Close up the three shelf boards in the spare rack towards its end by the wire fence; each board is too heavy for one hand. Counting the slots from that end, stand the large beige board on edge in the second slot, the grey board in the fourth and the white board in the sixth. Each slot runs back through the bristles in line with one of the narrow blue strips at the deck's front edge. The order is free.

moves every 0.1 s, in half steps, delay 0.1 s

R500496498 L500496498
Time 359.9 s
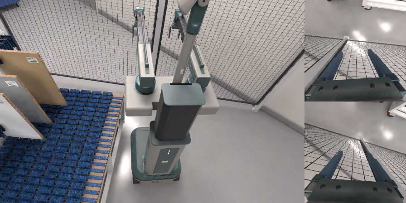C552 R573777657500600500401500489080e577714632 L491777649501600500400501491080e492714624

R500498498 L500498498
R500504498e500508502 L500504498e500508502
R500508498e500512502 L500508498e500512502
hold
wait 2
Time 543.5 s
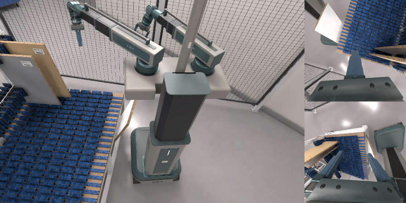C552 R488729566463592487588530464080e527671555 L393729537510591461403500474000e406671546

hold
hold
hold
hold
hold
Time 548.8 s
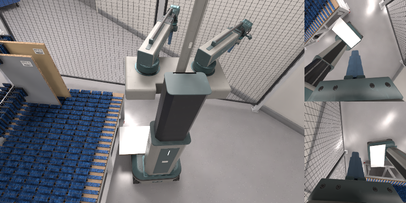C552 R673734561496599511479510403000e658671537 L556733567501597477561518577000e545671559

R561498422495522497500 L569496450498536489500
R557498421497520497500 L567496448498536489500
R554498418497520497500 L566496445498534489500
R550498415495522497500 L563496443498534489500
R545498414495522497500 L559496442498534489500
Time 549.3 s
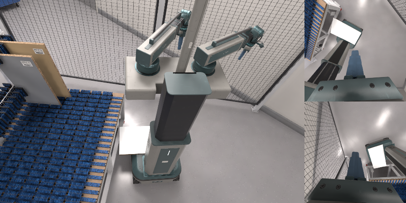C552 R689734541500600508461507408000e668671522 L573732554501597476584512553000e559671548

R541498413495522497500 L557496439498534489500
R539498412494520499500 L556496437498534489500
R535498410494520499500 L552496434498534489500
R530498415494520499500 L547496437498532489500
R515498446 L527498461499520494500
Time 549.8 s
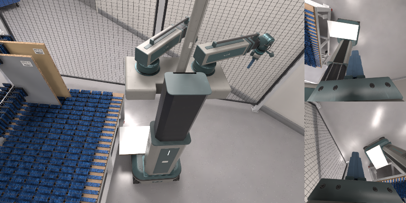C552 R699734518502600504445504417000e675671506 L588732537502597474597505525000e570671535

L508498485
R499498498
hold
hold
R498496500
hold
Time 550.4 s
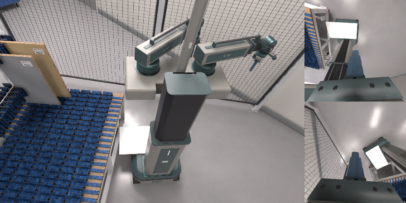C552 R700734516502600503443504418000e675672505 L589732536502596474597504522000e571672534

R496496499500502500500 L494498499
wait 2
R498496500
hold
R501496488500502498500 L502496490500504498500
R508496455498510500500 L518496465499518494500
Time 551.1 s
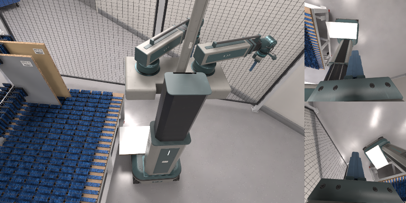C552 R700734516502600503443503418000e675671504 L589732535502596474597504522000e570671533

R513496433498514500500 L531496448497524493500
R511498451498510500500 L521498462499518496500
R502498482 L505498487
hold
hold
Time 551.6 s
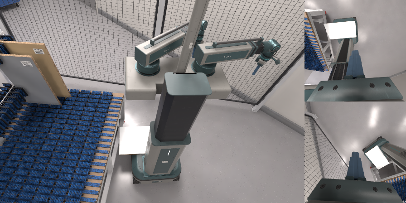C552 R702734506503600501437503422000e676671498 L593732528502596473600500509000e574671528

hold
hold
R496496499
R494496499
hold
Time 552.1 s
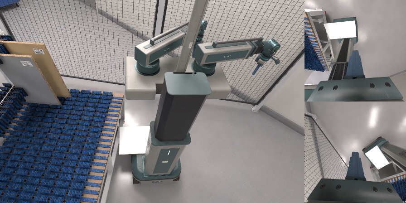C552 R702734506503600501437503422000e676671498 L593732528502596473600500509000e574671528

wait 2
R498500500 L498500500
R498504500 L498504500
R498510500e500512500 L498510500e500512500
R497516497e500520500 L499518498e498520500
R497524497e500528500 L497524497e498528500
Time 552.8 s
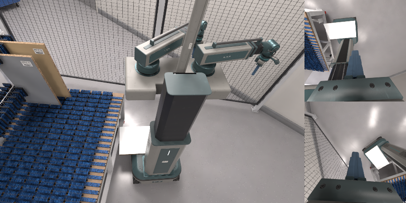C552 R702736506503600501437503422000e676674498 L593733528502596473600500509000e574674528

R498532500e500534500 L496532499e498534500
R498538500e500540500 L498538500e500540500
R498544500e500544500 L498544500e500544498
R498548500e500546500 L498550500e499546496
R498554500e500546500 L498554500e499546494
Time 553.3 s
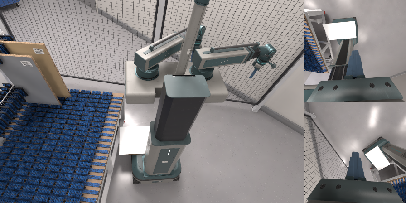C552 R702746506503600501437503422000e676684498 L593744528502596473600500509000e574684528

R498556500e500546500 L498556500e499546494
R499556498e500546500 L498556500e499546496
R496556499e500546500 L498556500e499546498
R496558499e500546500 L499556498e499546498
R498556500e500546500 L499556498e499546498
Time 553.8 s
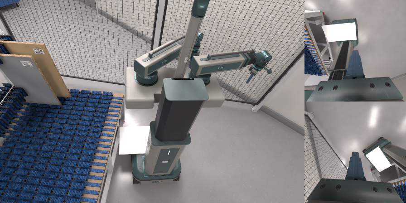C552 R702758506503600501437502422000e676697498 L593756528502597474600500509000e574697528

R499556498e500546500 L498554500e498546500
R498556500e500546500 L498554500e498546500
R498556500e500546500 L496554499e498546500
R498556500e500546500 L496554499e499546498
R498556500e500546500 L498556500e499546498
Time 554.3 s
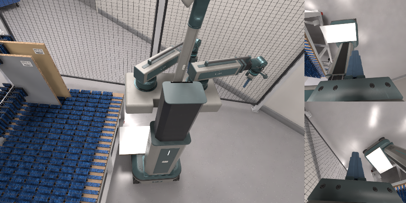C552 R702771506503600501437502422000e676709498 L593769528502596474600500509000e573709528

R498556500e500546500 L498556500e500546498
R498558500e500546500 L498556500e500546498
R499556498e500546500 L498554500e500546500
R498556500e500546500 L498554500e500546500
R498556500e500546500 L498556500e499546498
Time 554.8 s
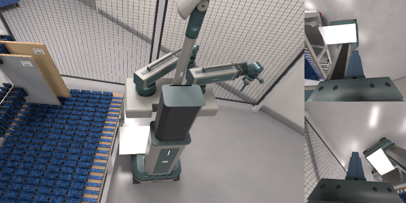C552 R702783506503600501437502422000e676722498 L593781528502596474600500509000e574722528

R498556500e500546500 L498556500e499546498
R499558498e500546500 L499556498e499546498
R498558500e500546500 L499556498e499546498
R498558500e500546500 L498556500e499546498
R498558500e500546500 L498556500e500546500
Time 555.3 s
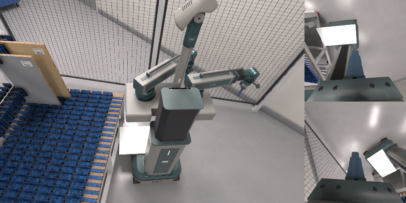C552 R702796506503600501437502422000e676734498 L593794528502597474600500509000e574734527

R498556500e500546500 L498556500e500546500
R498556500e500546500 L498554500e500546500
R498556500e500546500 L498556500e500546500
R498556500e500546500 L498556500e499546498
R498556500e500546500 L498556500e499546498
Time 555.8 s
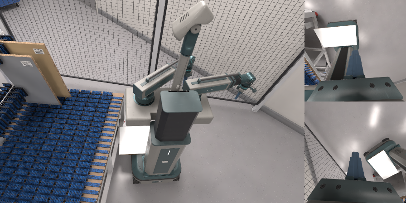C552 R702809506503600501437502422000e676747498 L593806528502597474600500509000e574747527

R498554500e500546500 L498554500e500546500
R498556500e500546500 L498554500e500546500
R499556498e500546500 L498556500e500546498
R499556498e500546500 L498556500e499546498
R498554500e500546500 L499554498e500546500
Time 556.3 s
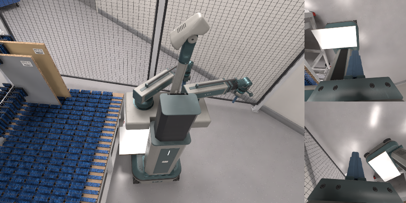C552 R702821506503600501437502422000e676759498 L593819528502597474600500509000e574759528

R498552500e500546500 L498550500e500546502
R498546500e500546500 L498544500e499546504
R498536500e500540500 L498536500e499540504
R498526500e500528500 L498526500e500528502
R498514500e500518500 L498514500e500518500
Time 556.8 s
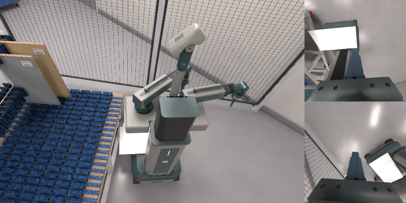C552 R702832506503600501437503422000e676770498 L593830528502596473600500509000e573770528

R498506500e500510500 L498508500e500510500
hold
hold
hold
R498500500 L498500500
R498504500 L498506500
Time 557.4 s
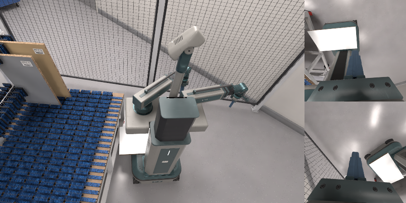C552 R701834506503600501437503422000e676772498 L593832528502596473600500509000e573772528

R500512500e500514500 L498512500e500514500
R500520498e500522500 L500520498e500522500
R499526498e500530500 L500528498e500530500
R498532500e500536500 L498534500e500536500
R498538500e500540500 L498540500e498540500
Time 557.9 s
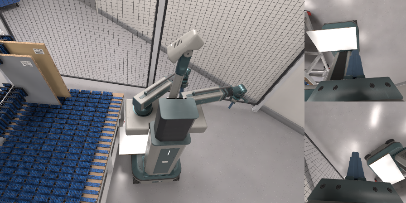C552 R702841506503600501437503422000e676778498 L593838528502596473600500509000e574778528

R498544500e500544500 L498546500e499544498
R498550500e500546500 L498552500e499546496
R498556500e502546500 L498558500e499546494
R498556500e502546500 L498556500e499546496
R500556500e502546500 L500556500e500546498
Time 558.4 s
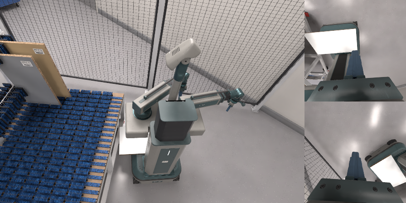C552 R701853506503600501437502422000e676790498 L593851528502597474600500509000e573790527

R500558500e502546500 L500556500e500546500
R498556500e500546500 L498556500e500546500
R498556500e500546500 L498554500e498546500
R498558500e500546500 L498556500e500546498
R500558500e500546500 L500556500e500546498
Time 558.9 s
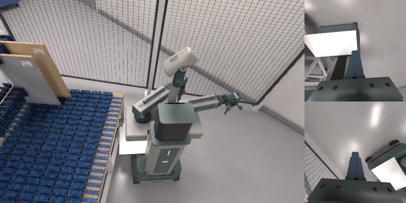C552 R702865506503600501437502422000e676803498 L593863528502597474600500509000e574803528

R498558500e500546500 L498556500e500546498
R498554500e500546500 L498554500e500546500
R498556500e500546500 L499554498e498546500
R500556498e500546500 L500554500e500546500
R500556498e500546500 L500556500e500546498
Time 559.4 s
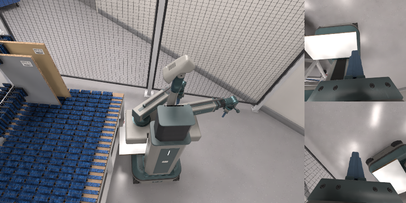C552 R702878506503600501437502422000e676815498 L593876528502596474600500509000e574815528

R498558500e500546500 L498556500e499546498
R498558500e500546500 L498556500e499546498
R498554500e500546500 L498554500e500546500
R500556500e500546500 L500554500e500546500
R500556500e500546500 L500554500e500546500
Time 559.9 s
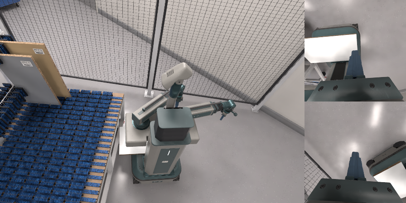C552 R701890506503600501437503422000e676827498 L593888528502596474600500509000e574827528

R498556500e500546500 L498556500e500546498
R498556500e500546500 L498554500e499546498
R498558500e500546500 L498556500e499546498
R500556500e500546500 L500554500e500546498
R500558500e500546500 L500556500e500546498
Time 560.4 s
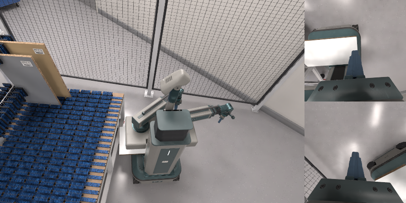C552 R701903506503600501437502422000e676840498 L593901528502597474600500509000e573840528

R500554500e500546500 L500554500e500546500
R498558500e500546500 L498556500e499546498
R498556500e500546500 L498554500e499546498
R498556500e500546500 L499554498e499546498
R500556500e500546500 L500556500e500546498
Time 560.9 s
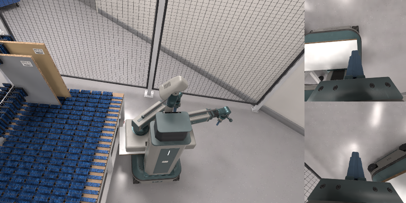C552 R701915506503600501437502422000e676852498 L593913528502596474600500509000e574852528

R500556500e500546500 L500556500e500546498
R500554500e500546500 L500554500e500546500
R498550500e500546500 L498550500e500546502
R498544500e498546500 L498544500e499546504
R500534500e500538500 L498534500e499538504
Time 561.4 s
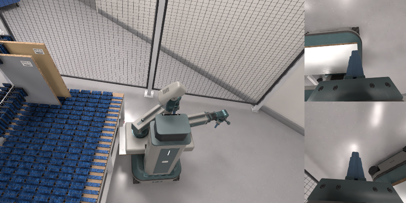C552 R701928506503600501437503422000e676865498 L593925528502596473600500509000e574865528

R500522500e500526500 L500522500e500526502
R500512498e500514500 L500512500e500514500
L500506500e500508500
R498500500
L498498500
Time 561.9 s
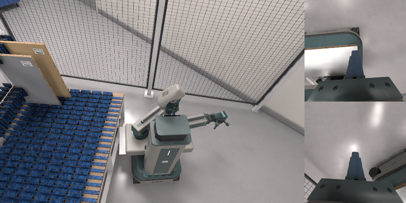C552 R702932506503600501437503422000e676869498 L593929528502596473600500509000e574869528

hold
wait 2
R500502500 L500502500
R500514500e500516500 L500514500e500516500
R500530500e500532500 L500530500e500532500
R500546500e500542500 L498546500e499542496
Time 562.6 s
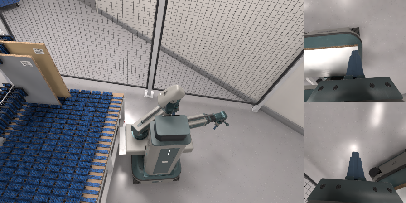C552 R701934506503600501437503422000e676872498 L593931528502596473600500509000e574872528

R500556500e500546500 L498556500e499546494
R498556500e500546500 L499556498e499546494
R498556500e500546500 L500554500e501546496
R500556500e500546500 L500556500e500546498
R500552500e500546500 L500550500e500546502
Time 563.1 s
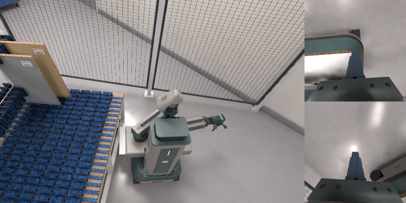C552 R701946506503600501437502422000e676885498 L593944528502596474600500509000e574885528

R500540500e498542500 L500538500e499542506
L500520500e499524504
hold
hold
hold
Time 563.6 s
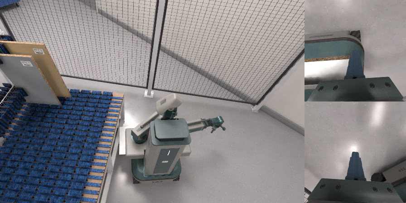C552 R702953506503600501437503422000e676890498 L593951528502596473600500509000e574890528

hold
R499498498
R499500498 L500500500
R500502500 L500502500
R500504500 L498504500
R500504500 L498504500
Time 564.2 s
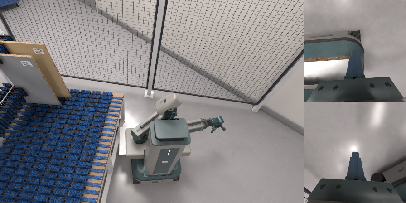C552 R702954506503600501437503422000e676891498 L593951528502596473600500509000e574891528

R498504500 L500506500
R500506500 L500506500
R500506500 L500508500
R500506500 L498508500
R498506500 L500506500
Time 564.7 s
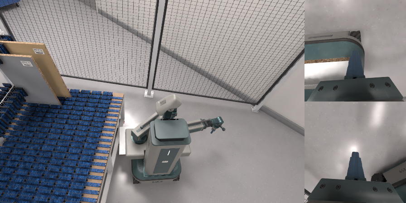C552 R702956506503600501437503422000e676893498 L593953528502596473600500509000e574893528

R498504500 L500506500
R500504500 L500504500
R500502500 L498502500
R500500500 L498500500
hold
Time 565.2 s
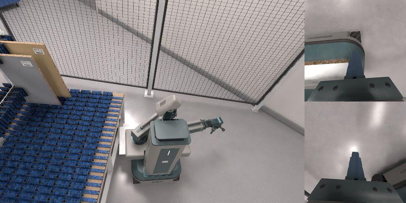C552 R701957506503600501437503422000e676895498 L593955528502596473600500509000e573895528

L500498500
hold
hold
L495498478500504498500
L493498461499510496500
L493498468
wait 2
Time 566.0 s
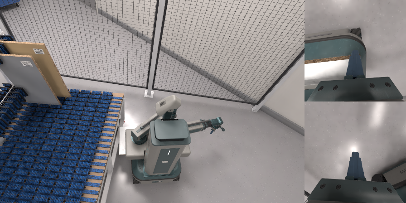C552 R701957506503600501437503422000e676895498 L592955523503596472600499505000e572895523

hold
L499500498
L500500492
L501498488
L503498488500502498500
L505498489500504498500
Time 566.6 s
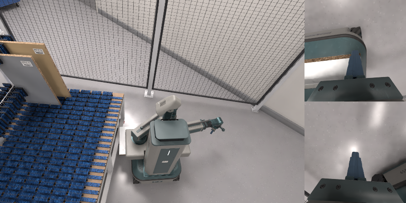C552 R701958506503600501437503422000e676895498 L592955521503596472600499505000e572895522

L506496485
L506496485498504500500
L506496485499506498500
L506498485499506498500
L504498484
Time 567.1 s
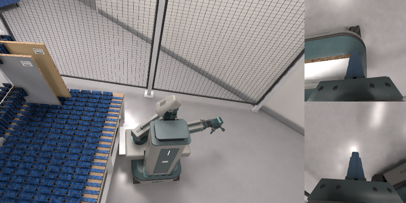C552 R701957506503600501437503422000e676895498 L593955519503596473600497501000e573895520

L501498486498504500500
hold
hold
hold
L502496492
L503496488
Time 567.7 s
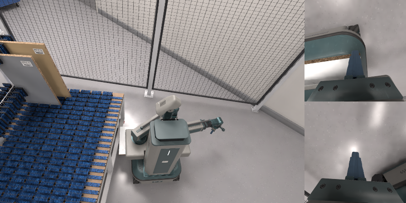C552 R701957506503600501437503422000e676895498 L594955518503596473600497499000e573895519

L503498486
L503498486
L504498484499502498500
L504496484
L504496484498504500500
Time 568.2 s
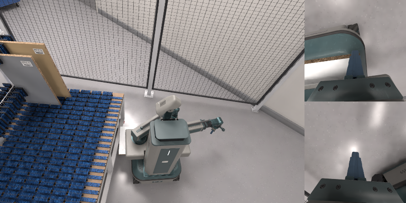C552 R701957506503600501437503422000e676895498 L595955516503596474600496499000e573895517

L506496485
L504496484498504500500
L504496484
L504496484
L496496499498500500500
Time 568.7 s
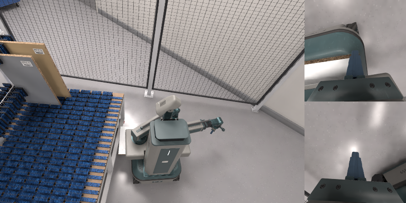C552 R701957506503600501437503422000e676895498 L596955514502597475600497497000e575895516

L494496499
hold
L500496498498500500500
hold
hold
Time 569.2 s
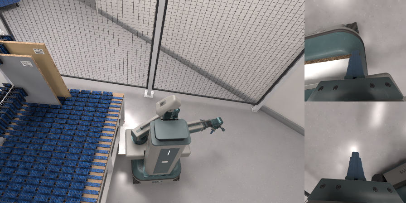C552 R701957506503600501437503422000e676895498 L596955514503596474600496497000e574895516

L497496493498500500500
L496496489
L497496487
L499496485
L500496484
hold
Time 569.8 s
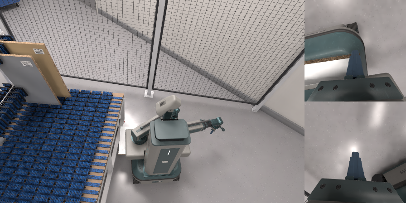C552 R701957506503600501437503422000e676895498 L596955514503597475600496497000e574895515

L502494482494502499500
L506494481492504498500
L508494481492506498500
L511494480492506498500
L511494480492506498500
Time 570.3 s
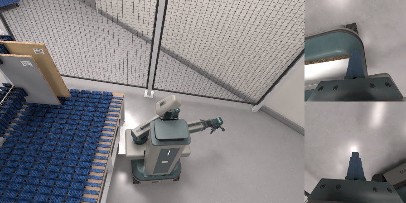C552 R701957506503600501437503422000e676895498 L597955514503597475600496495000e576895516

L511494480492506498500
L511494480492506498500
L511494480492506498500
L509492479492506498500
hold
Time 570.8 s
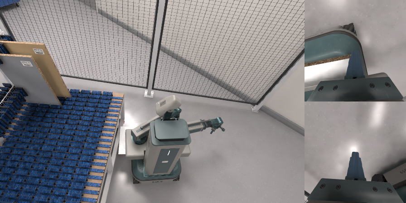C552 R701957506503600501437503422000e676895498 L600955514503597474599495491000e578895516

hold
L501494488492492500500
L497492493491486502500
L483492494492488500500
L467494492
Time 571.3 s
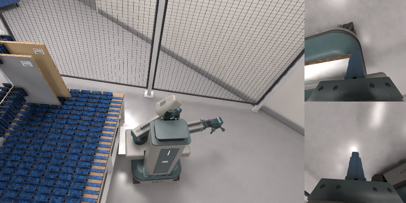C552 R701958506503600501437503422000e676895498 L600955514503596472600495496000e577895517

L468494488
L481496485
hold
hold
L494496492495498505500
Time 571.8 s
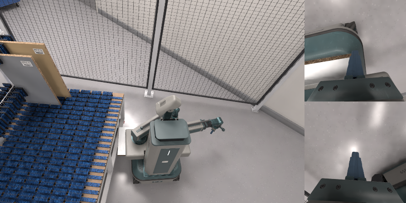C552 R701957506503600501437503422000e676895498 L597955514505596472600494498000e574895517

L499496498495496505500
L499496504
L494496509
L482496508
L470498503
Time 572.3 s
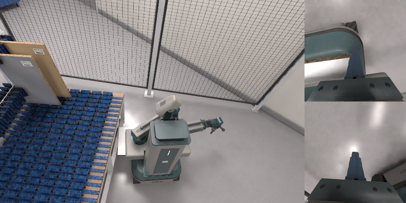C552 R701957506503600501437503422000e676895498 L596954515504595470600496500000e574895519

L478498499
L490498500
hold
L500498500
hold
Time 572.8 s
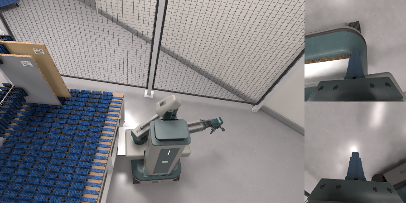C552 R701957506503600501437503422000e676895498 L592954515504595470600496500000e571895519

hold
L500498500500498500500
L502498500
L502498500500500500500
hold
hold
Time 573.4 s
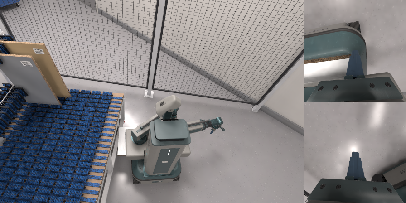C552 R701957506503600501437503422000e676895498 L593954516504595470600496501000e571895519

L492500498504500501500
L486502497505498503500
L488502491506498501500
L497500487502500500500
L500498484
L500498482
